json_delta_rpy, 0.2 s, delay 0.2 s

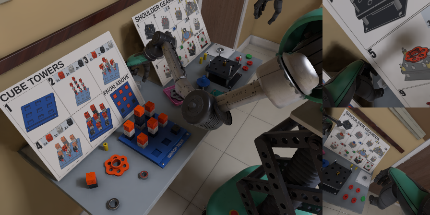R 431 -172 1034, 9 2 -100, 97 22 10, 40, tips 15 19 124, 21 74 125, 4 74 125, -12 75 122, -27 77 109. L 598 329 851, -2 9 -100, -84 -55 -3, 25, tips 15 -19 125, 15 -74 125, 7 -43 74, -10 -40 66, -22 -39 60. Camera -134 738 1519, 57 -41 -71, -58 -82 1

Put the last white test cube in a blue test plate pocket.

{"left": {"position": {"x": 0.1, "y": 1.3, "z": -15.0}, "rotation": {"roll": -0.1, "pitch": -0.6, "yaw": 0.8}, "grip": 0.19, "thumb": {"thumb_x": 0.0, "thumb_y": -2.5, "thumb_z": 0.0}, "index": {"index_x": 0.0, "index_y": 3.0, "index_z": 0.0}}}
